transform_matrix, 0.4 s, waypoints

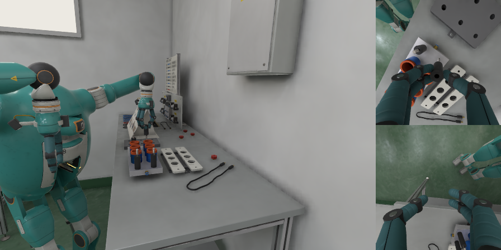R 389 -209 156, -2 1 -100, -81 59 2, 40, tips 0 -29 146, 12 28 147, -12 28 147. L 340 288 158, -1 -3 -100, 24 97 -3, 15, tips 0 16 145, 12 -17 146, -12 -15 145. Base. Camera 943 -524 390, -40 89 -22, 91 42 2
right matrix: -0.592 -0.806 -0.020 0.389 -0.806 0.592 0.011 -0.209 0.003 0.023 -1.000 0.156; gripper: 0.040; thumb: 0.000 -0.029 0.146; index: 0.012 0.028 0.147; middle: -0.012 0.028 0.147
left matrix: -0.970 0.243 -0.007 0.340 0.244 0.969 -0.032 0.288 -0.001 -0.033 -0.999 0.158; gripper: 0.015; thumb: 0.000 0.016 0.145; index: 0.012 -0.017 0.146; middle: -0.012 -0.015 0.145
base: 0.000 0.000 0.000

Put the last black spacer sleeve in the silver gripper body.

right matrix: -0.592 -0.806 -0.021 0.389 -0.806 0.592 0.011 -0.208 0.004 0.023 -1.000 0.156
left matrix: -0.970 0.244 -0.008 0.339 0.244 0.969 -0.032 0.287 0.000 -0.033 -0.999 0.100; gripper: 0.000; thumb: 0.000 0.006 0.141; index: 0.012 -0.007 0.142; middle: -0.012 -0.010 0.143
